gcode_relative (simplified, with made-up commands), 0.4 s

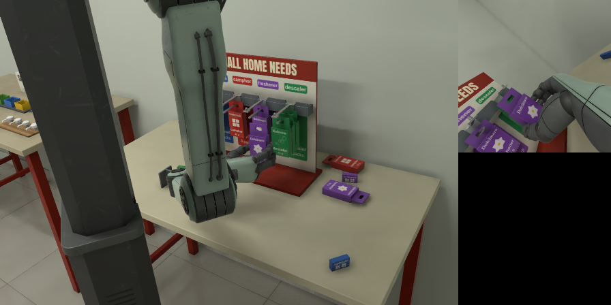R 335 379 924, 78 63 -4, 63 -78 3, 52, tips 20 19 148, 31 90 150, 8 91 150, -13 51 68. Base. Camera -78 -659 1522, 26 84 -47, 94 -34 -9

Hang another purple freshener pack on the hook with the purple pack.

G91 G1 X-23.7 Y50.0 Z1.1 A3.5 B-0.5 C-3.7 S37.5
